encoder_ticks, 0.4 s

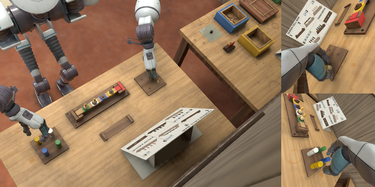R joints 131 77 -82 129 75 -62 10, 660 -293 133, 26 -18 -95, 74 66 7, 47, tips 21 24 153, 29 91 155, 6 92 154. L joints 137 91 -101 131 62 -59 21, 612 426 34, 12 24 -96, -93 38 -2, 33, tips 22 -31 153, 30 -84 154, 6 -85 154. Torso joints 280. Base. Camera 1194 -291 1449, -31 36 -88, 57 81 14
3542,2925,1115,3518,2896,1344,2162,47,21,24,153,29,91,155,6,92,154,3612,3087,903,3543,2759,1376,2282,33,22,-31,153,30,-84,154,6,-85,154,280,0,0,2048

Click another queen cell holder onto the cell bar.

3542,2925,1115,3517,2896,1344,2162,47,21,24,153,29,92,154,6,92,154,3611,3088,902,3543,2757,1377,2282,25,22,-35,153,30,-80,154,6,-80,154,280,0,0,2048
